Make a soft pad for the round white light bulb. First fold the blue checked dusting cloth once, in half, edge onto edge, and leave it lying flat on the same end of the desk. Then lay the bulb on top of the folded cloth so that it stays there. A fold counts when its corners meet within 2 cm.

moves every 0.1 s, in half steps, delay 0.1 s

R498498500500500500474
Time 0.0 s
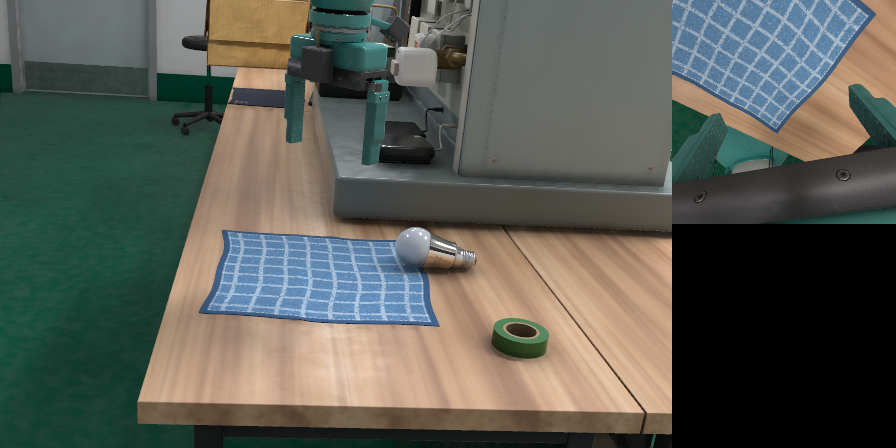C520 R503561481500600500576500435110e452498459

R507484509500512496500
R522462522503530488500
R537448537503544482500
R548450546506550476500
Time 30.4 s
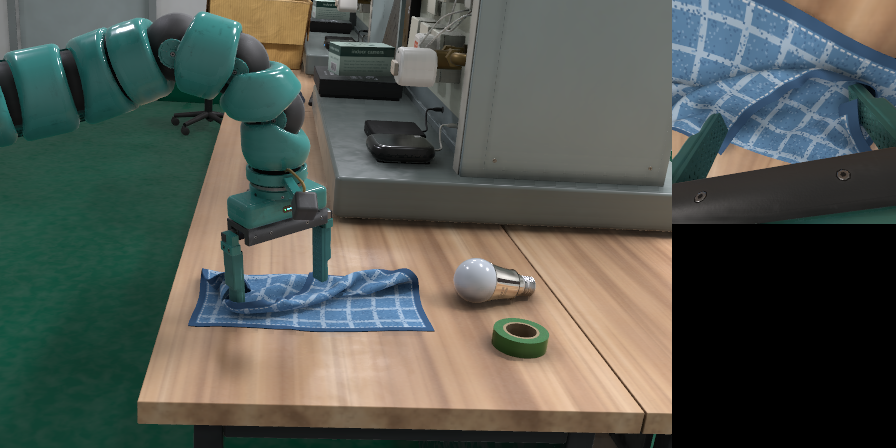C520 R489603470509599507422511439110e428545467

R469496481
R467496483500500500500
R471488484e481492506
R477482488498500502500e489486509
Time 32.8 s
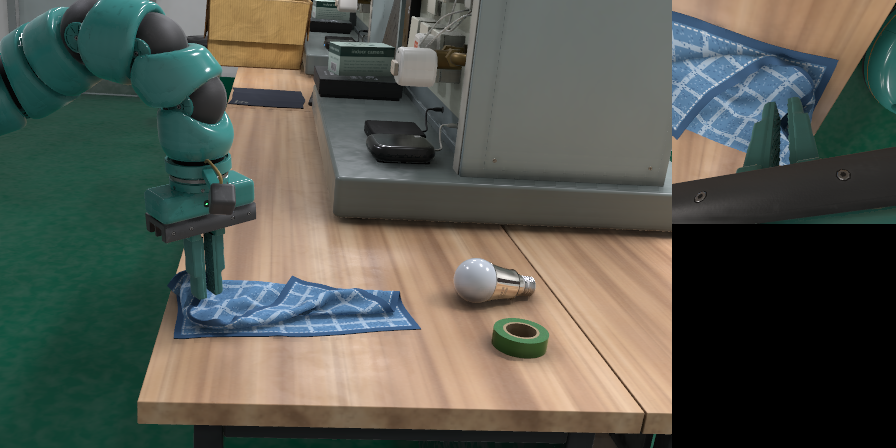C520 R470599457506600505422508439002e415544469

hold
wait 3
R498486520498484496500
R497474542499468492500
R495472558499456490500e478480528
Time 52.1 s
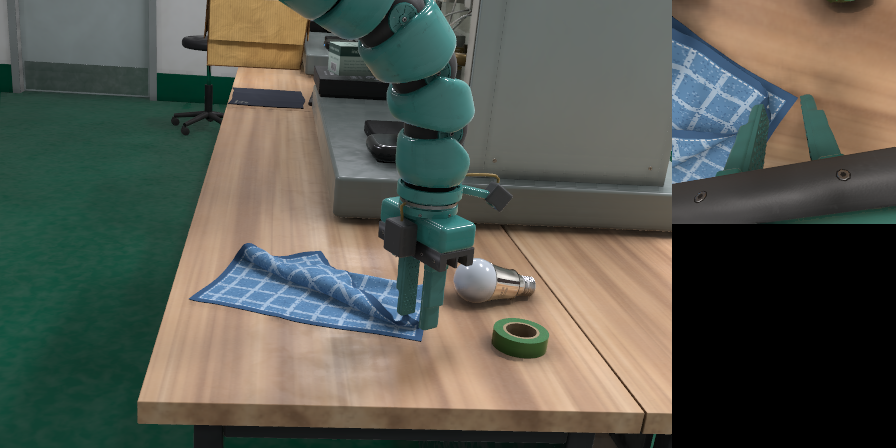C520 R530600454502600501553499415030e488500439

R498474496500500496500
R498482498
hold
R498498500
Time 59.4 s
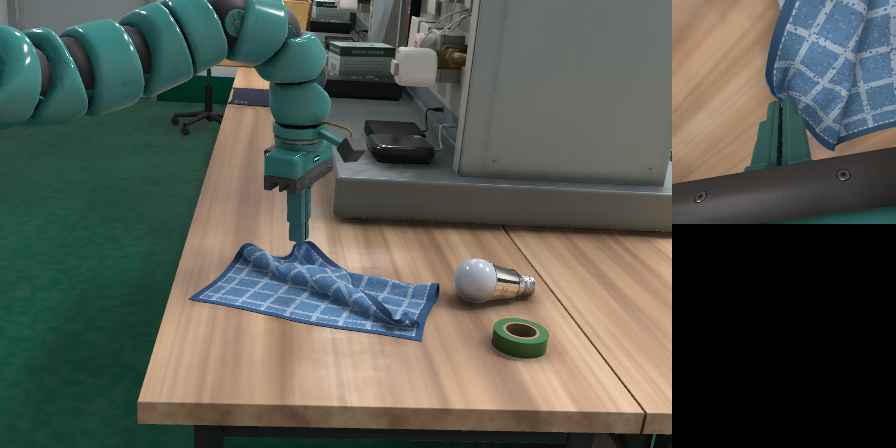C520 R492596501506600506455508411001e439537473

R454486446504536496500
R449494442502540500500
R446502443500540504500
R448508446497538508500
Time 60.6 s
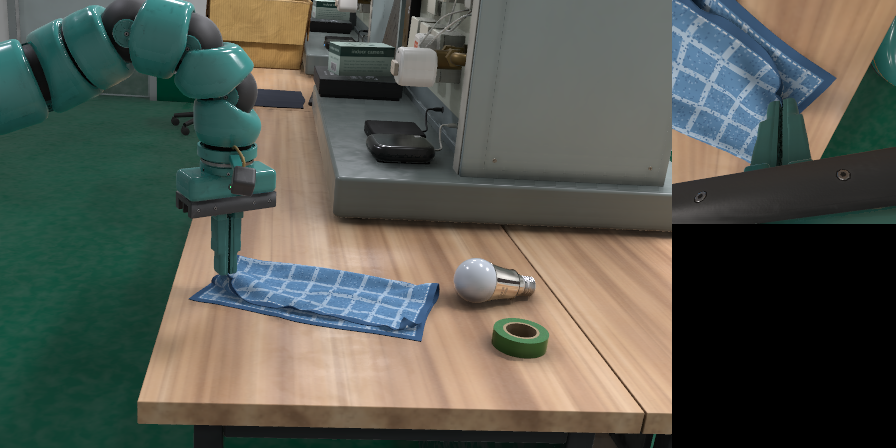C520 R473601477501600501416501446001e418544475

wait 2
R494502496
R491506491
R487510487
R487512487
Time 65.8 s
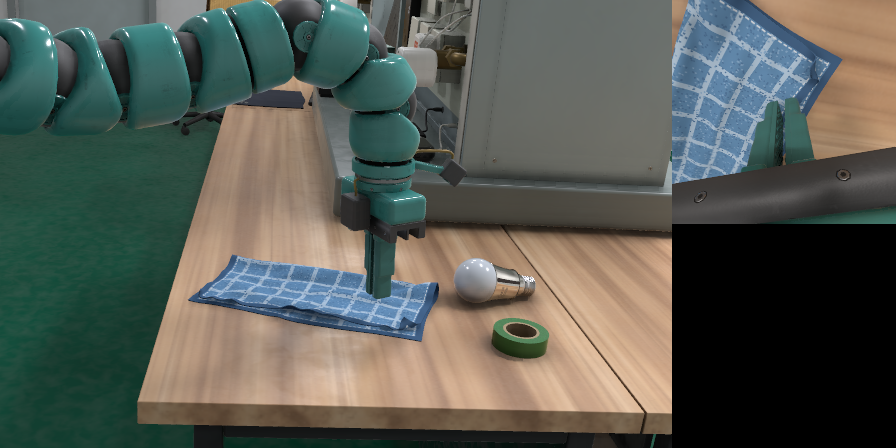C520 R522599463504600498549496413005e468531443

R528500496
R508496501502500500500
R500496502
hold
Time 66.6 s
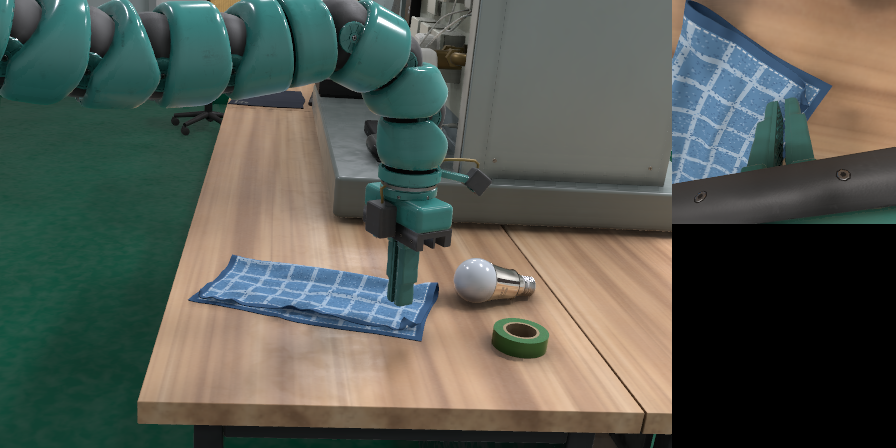C520 R525601463502600498549498413005e474528441

R496520502
R496520500
R496516498
hold
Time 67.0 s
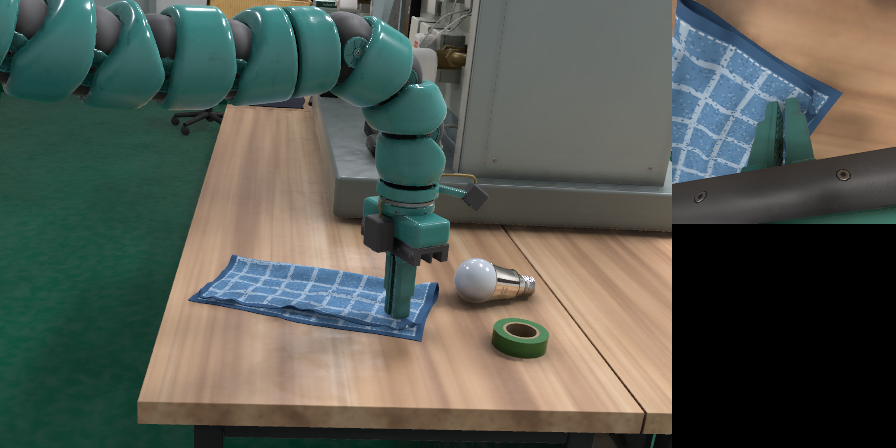C520 R525606463501600498549498413005e475530441

hold
hold
hold
R498498500500498500500
R498500500
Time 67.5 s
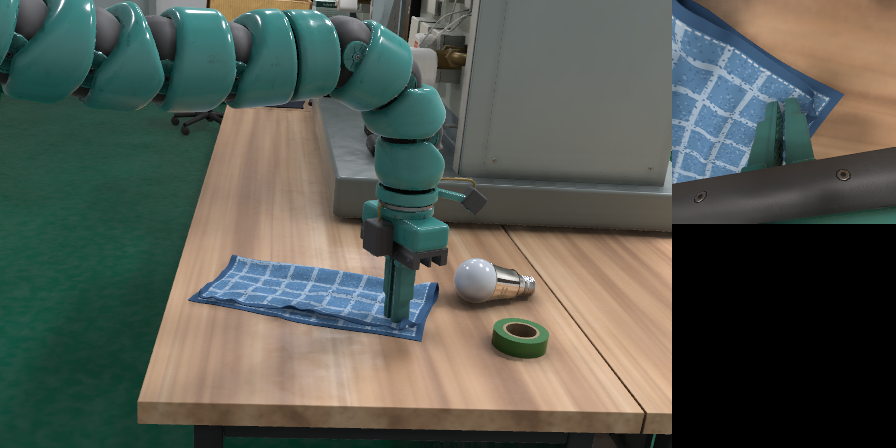C520 R525606463501600498549498413005e475530441

R498500500
R498500502
R498500500500500500511
R500500496
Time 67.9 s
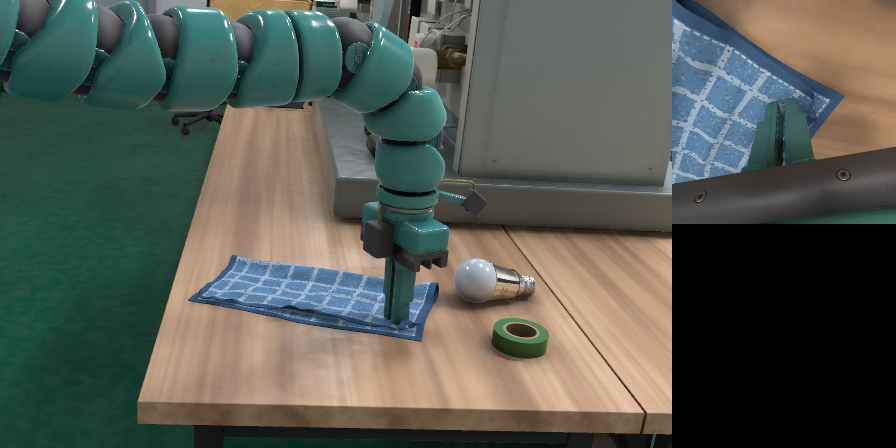C520 R525606463501600498550498413005e475530441

R503500490500500500522
R503498488
R503500488500500500512
R505500486
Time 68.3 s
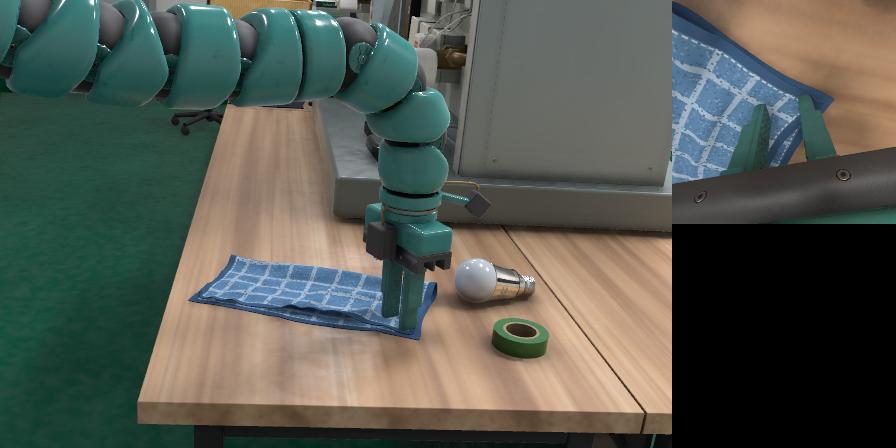C520 R526606462501600498550498413036e476529440

R505500486500500498512
R505500484
R503500486
hold
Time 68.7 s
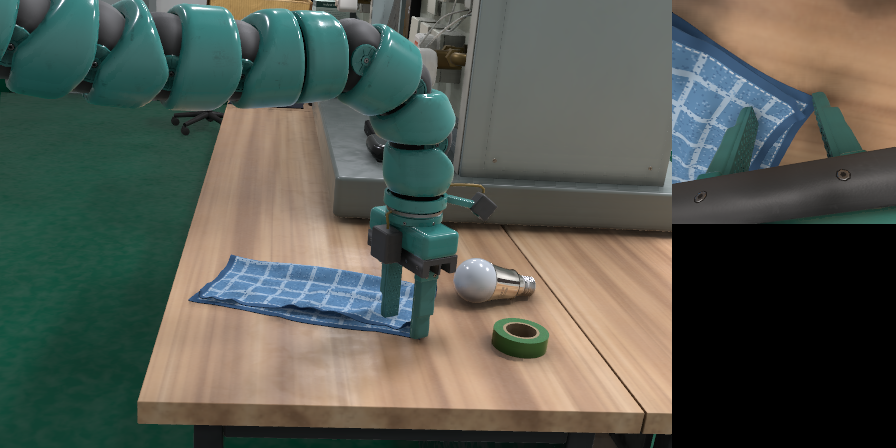C520 R528606459501600499550498413050e477529438

hold
hold
R498488498
R498480496
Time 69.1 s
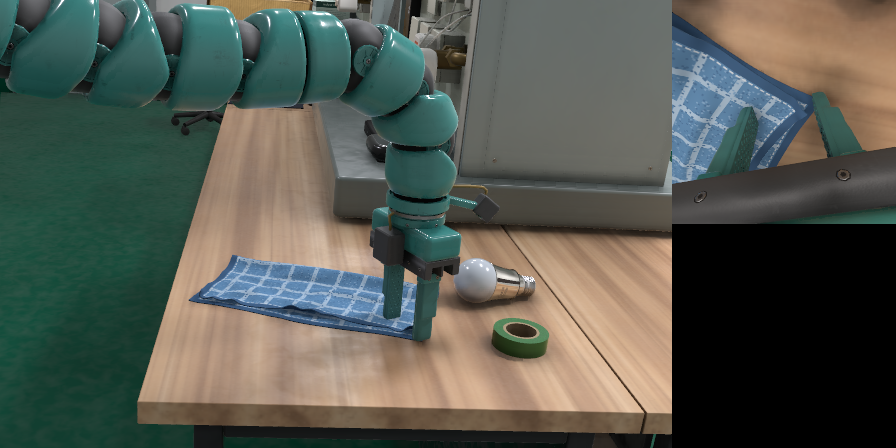C520 R528606459501600499550498413050e477529438

R498472496
R494472500500504500477
R477478506500520500500e486490497
R459488509500538498460e464506501
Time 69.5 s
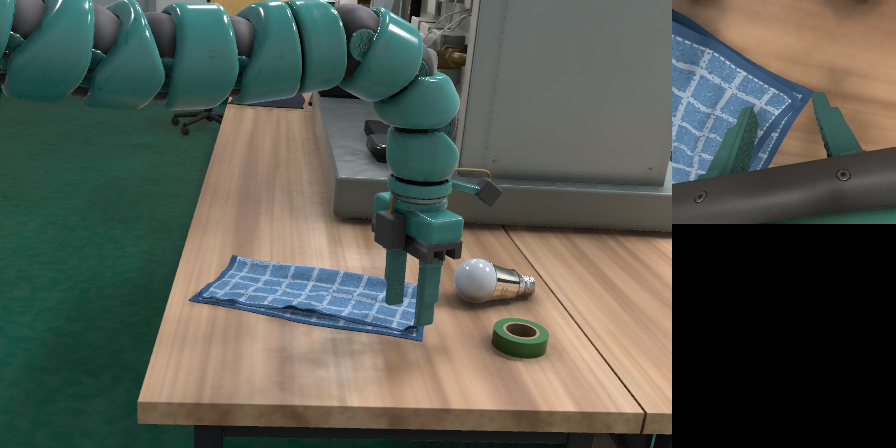C520 R527601459502600499544498410050e475528438

R449490510502550496460e445520509
R447490516504554496465
R445490515504558496500
R441492513504562498500
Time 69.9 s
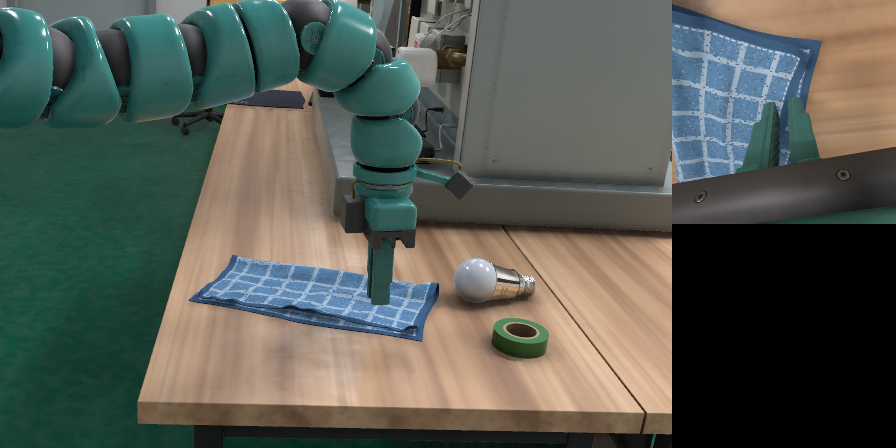C520 R516598461505600500508500400010e461533444

R439492513504562498500
R439494511504562498500
R441494513504562498500
R441498513502560500500
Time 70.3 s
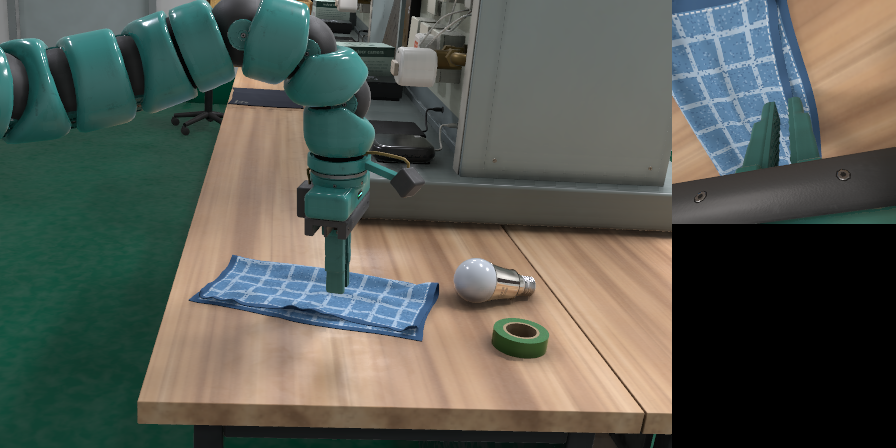C520 R504597464507600503463505407004e445538457

R445498513502560500500
R447500512502560502500
R449498512504562502500
R445500513504562502500
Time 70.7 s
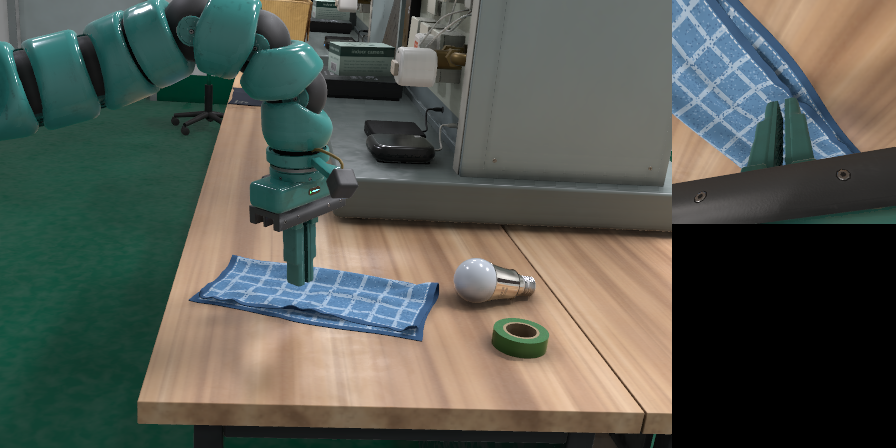C520 R494597466507600503427507432004e435539465

R430504516502554504500
R412510521499544508500e433526539
R412512521497530508500e437526531
R424514520495518508500
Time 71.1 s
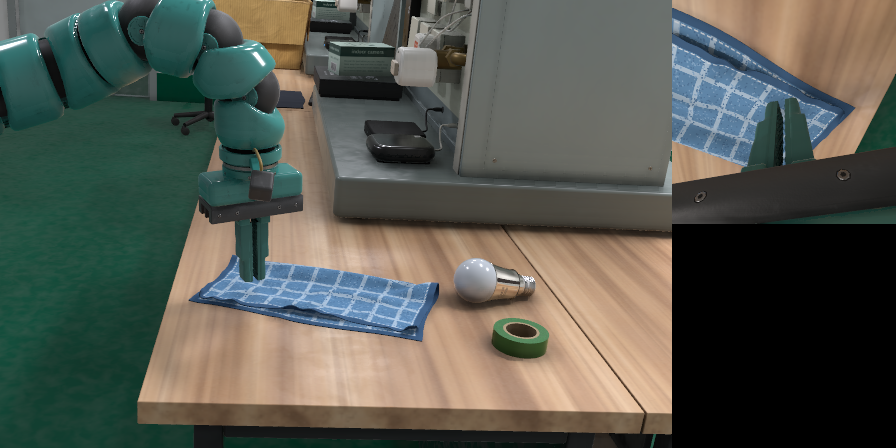C520 R478599469504600502409505459004e421542472

R447514514495508508500
hold
hold
hold
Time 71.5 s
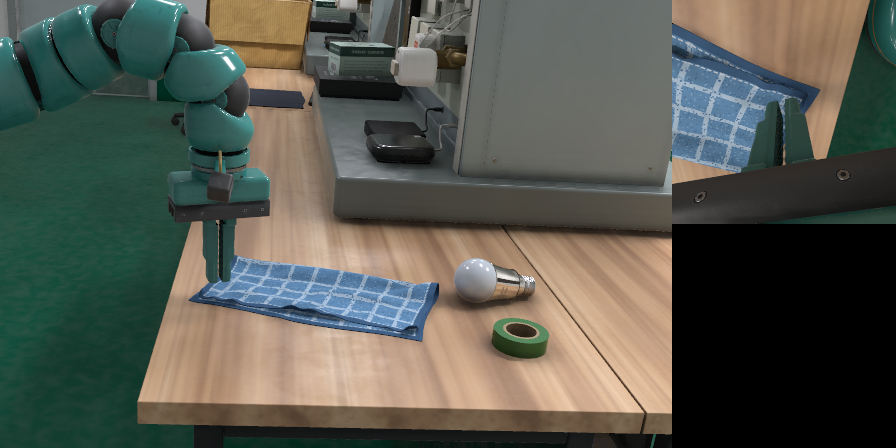C520 R471601471501600500407501463004e417543474

hold
R496506502500500504500
R496514502498500506500
R496516502
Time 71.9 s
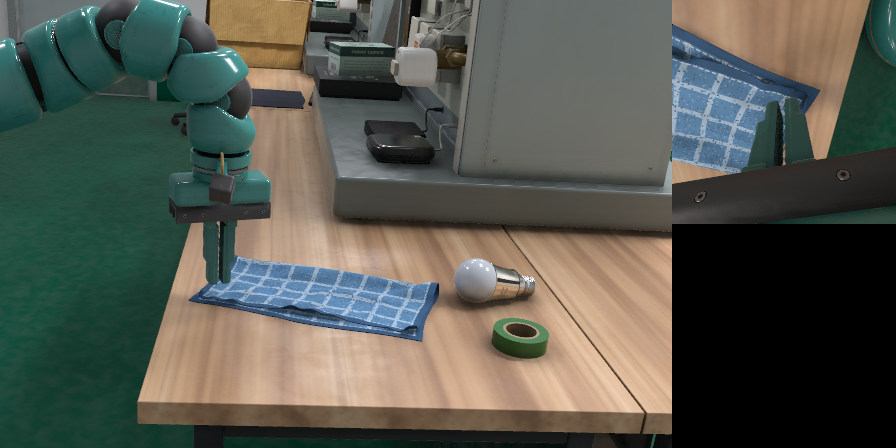C520 R471602471498600499407498463004e418544473

R496516502500500502500
R496514500
R498510500
R498504502
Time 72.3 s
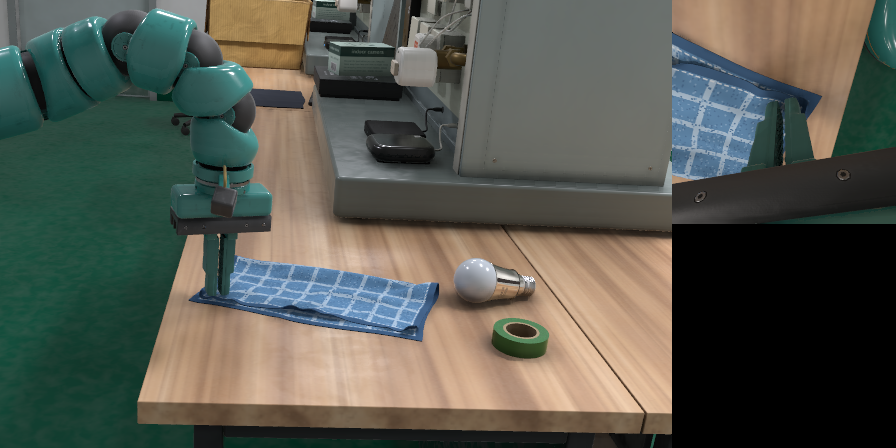C520 R471606471497600499407497463004e418546472

hold
R498498500500500500497
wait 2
R498498500500500500509
hold
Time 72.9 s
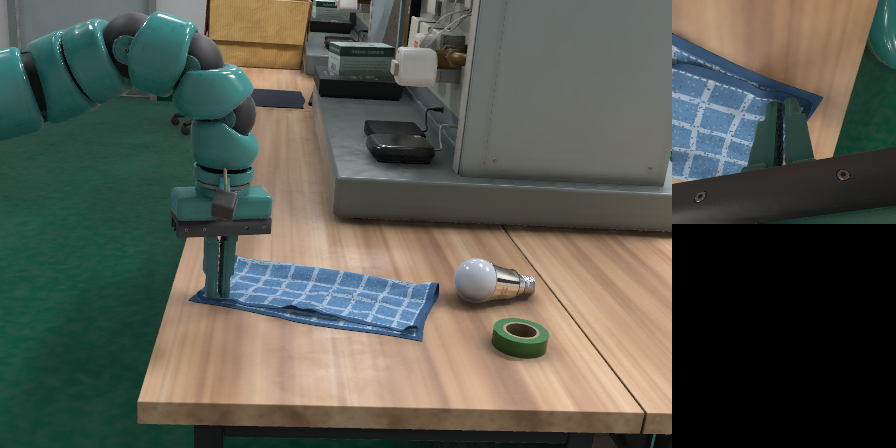C520 R471606472497600499407497463000e418546472

hold
hold
hold
hold
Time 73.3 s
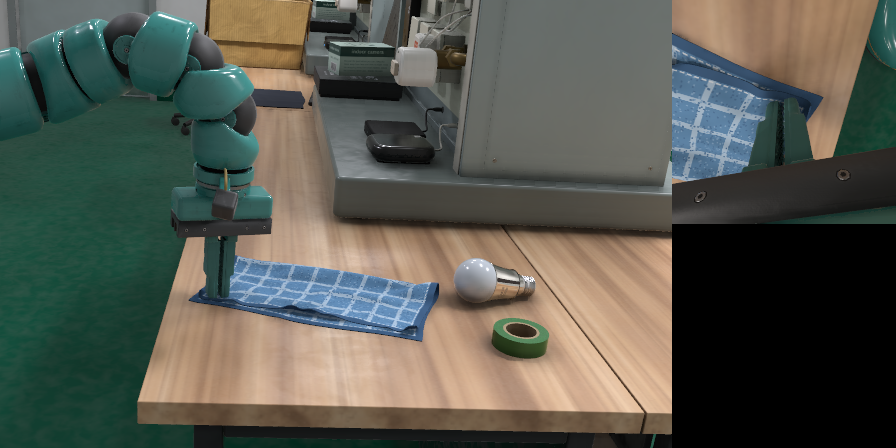C520 R471606472497600499407497463003e418546472

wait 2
R498500500
R498502500
hold
R494500498500500498512
R490502497
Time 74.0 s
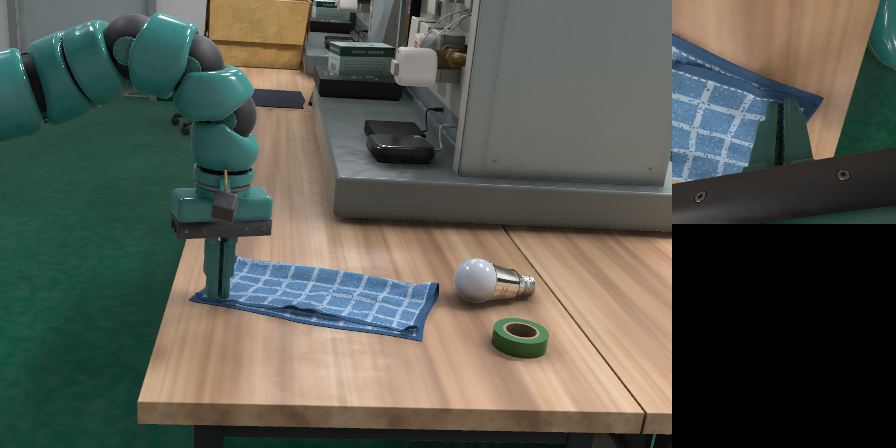C520 R471606472497600499407497463003e418546472

R486500495500500500523
R484500495
R486502497500498500512
R484500497
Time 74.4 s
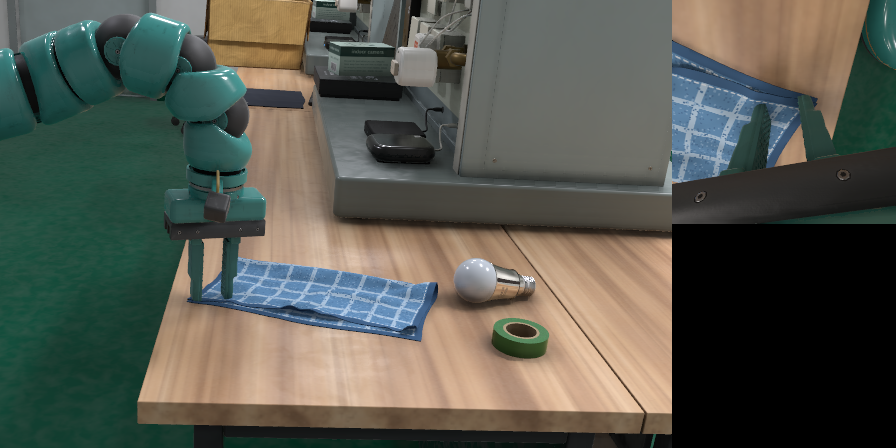C520 R469606470498600499407497463036e416546472

R488500497
R492500497500500500497
hold
R496500500498500502509
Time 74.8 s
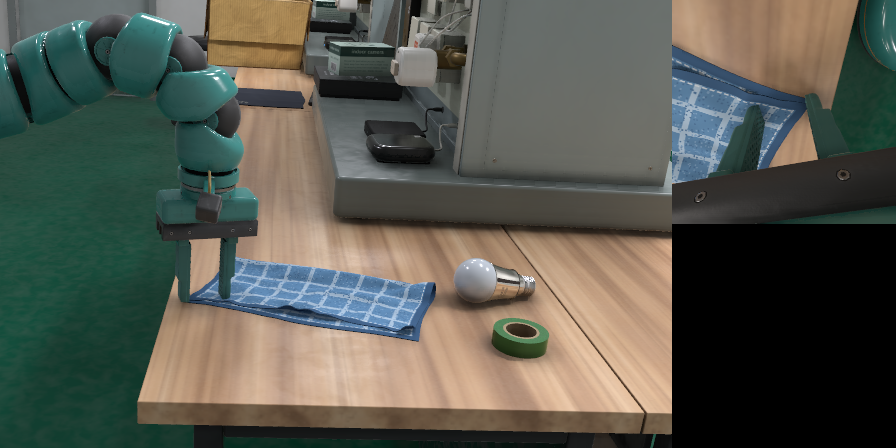C520 R467606470498600500407498462038e414547473

hold
R498500500500500500500
hold
hold
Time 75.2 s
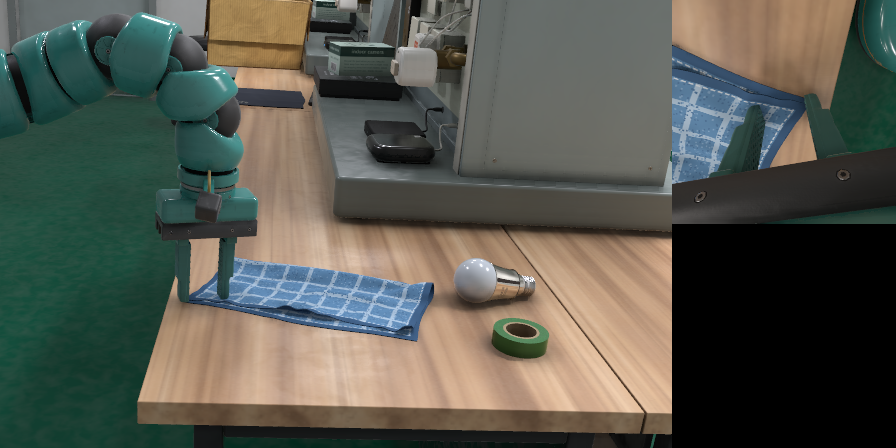C520 R467606470498600499407498462037e414547473

R498490500
R498484500
R498476502502500498500
R502470502502500494505
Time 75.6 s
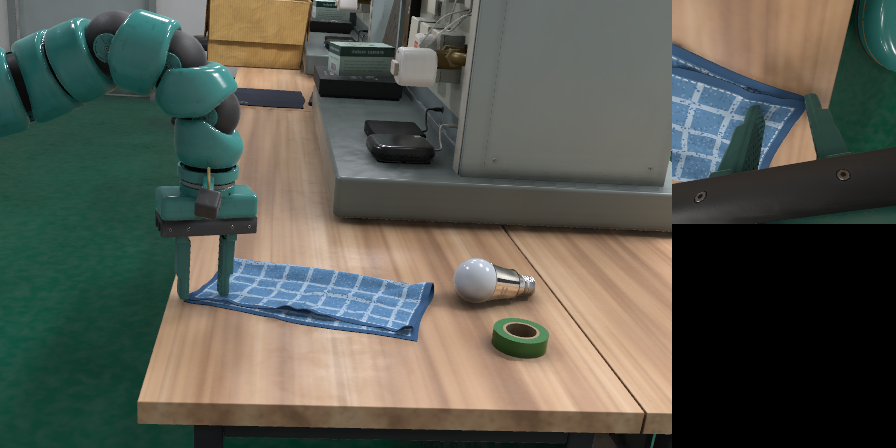C520 R467604470498600499407498462037e414545473

R518452503507496483500e489472509
R538440505512490475531
R554448506508472477500
R565464509499454482521
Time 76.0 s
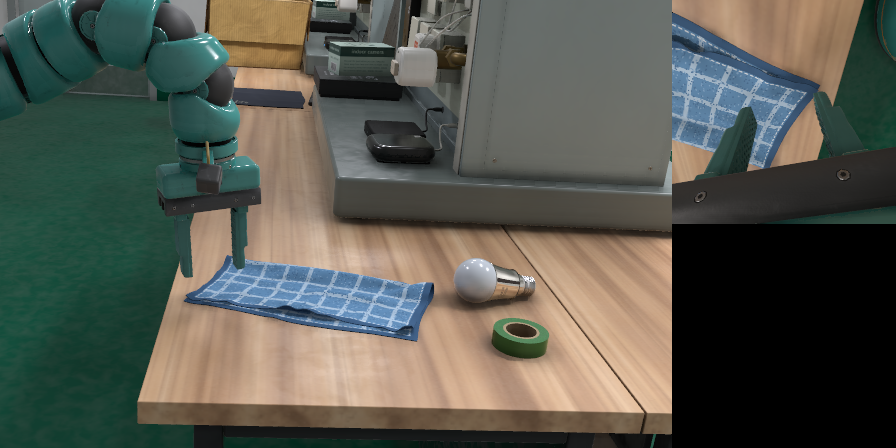C520 R473594471510599506410512458069e414540474

R569478510493444485500
R569482510493442487500
R575480512493442487500
R583478513493442487500
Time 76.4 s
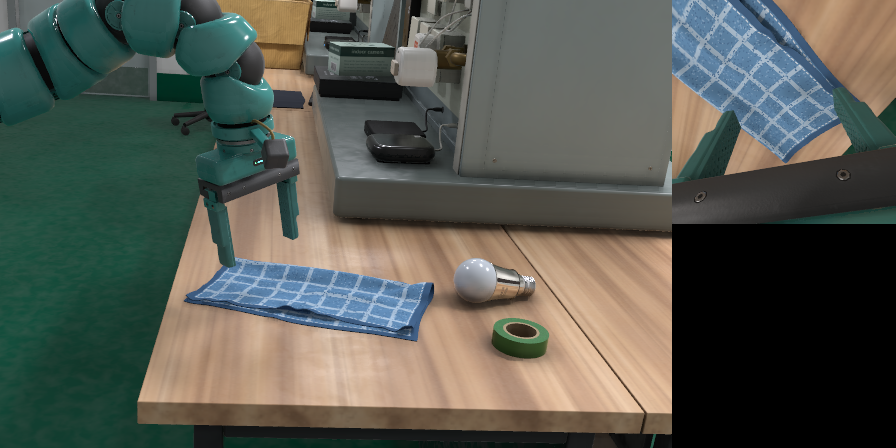C520 R487590473517598508435517426084e425539472

R587478511491442487500
R589482511491442487500
R585488513491442485500
R579494511491442485500
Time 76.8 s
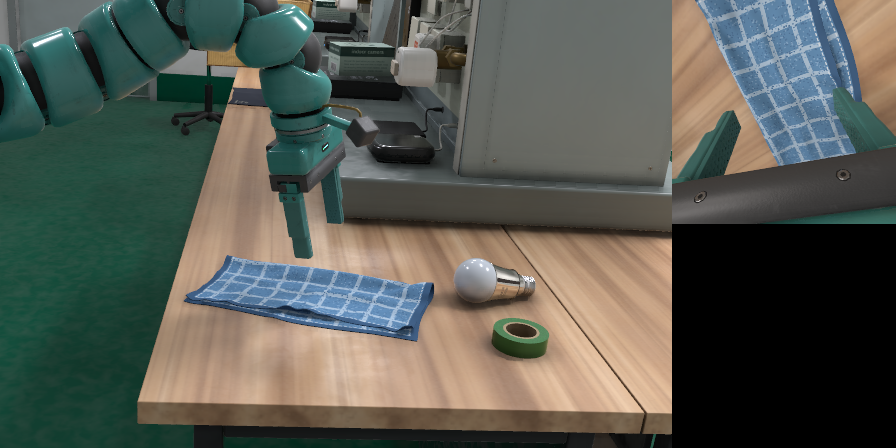C520 R506586476521597509473514405084e441537465

R577494512489444485500e562484457
R579496513489444485500e564480451
R589496515493452483500
R599498516496462482500e579484448
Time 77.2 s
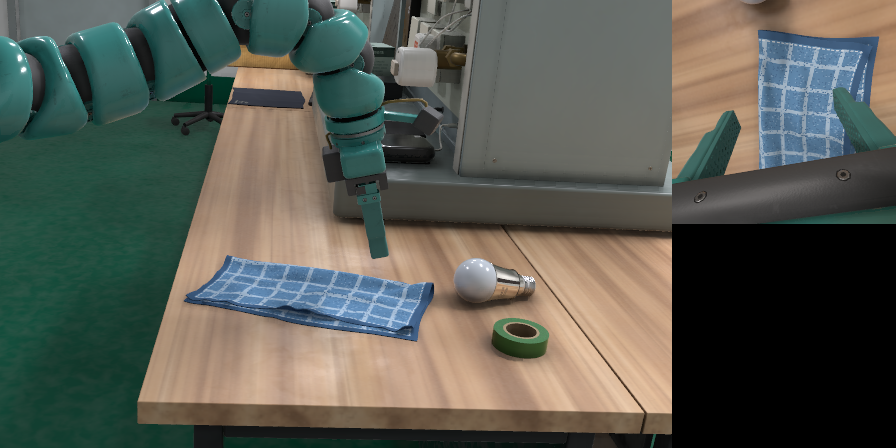C520 R523586479527596510514506401084e456533456

R597502514499474482500
R587502513503484482500
R572504508505492484500
R553504508505496488500
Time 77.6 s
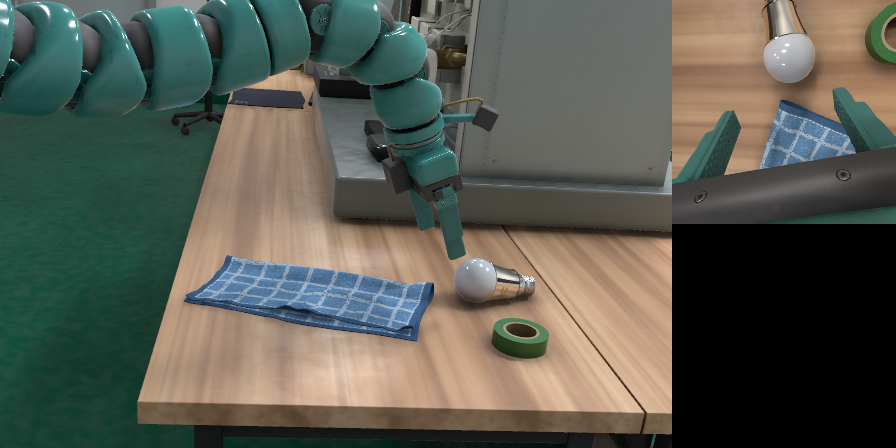C520 R543588482535593513530502405084e472527448

R530500504
hold
R498496502502500498500
hold
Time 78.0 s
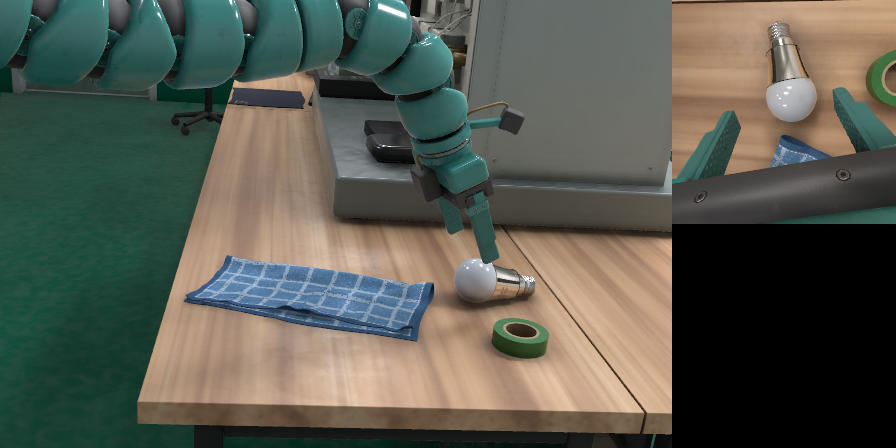C520 R549588483538591515531503405084e475525447

R498498500
R502510498500500498496
R508528497
R514544497500498498494
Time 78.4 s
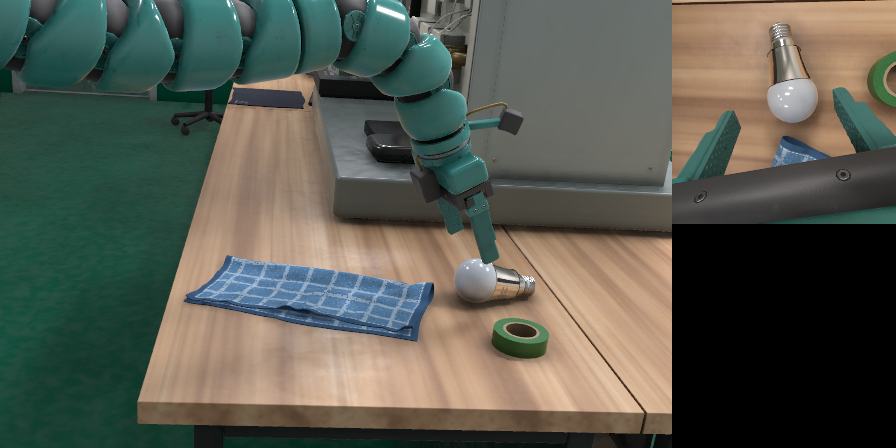C520 R550590483539591516532503405084e476526447

R514550499
R512546503502500498496
R508536505
R502526502
